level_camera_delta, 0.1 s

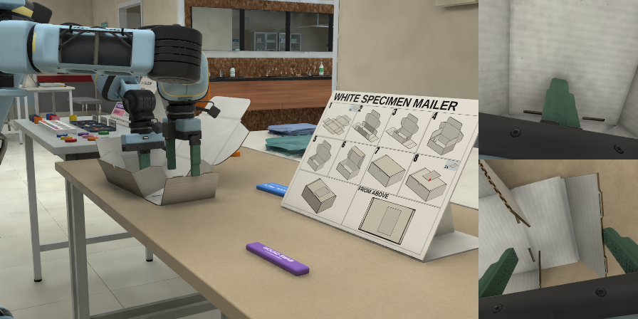R -137 252 1315, 2 100 -2, 56 -3 -83, 110. L -264 315 1526, 7 99 -11, -87 1 -49, 0. Base. Camera 331, 0 17 98, 100 0 0

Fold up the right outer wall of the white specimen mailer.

R497516506505499504500 L499512500499500501501 B500500500
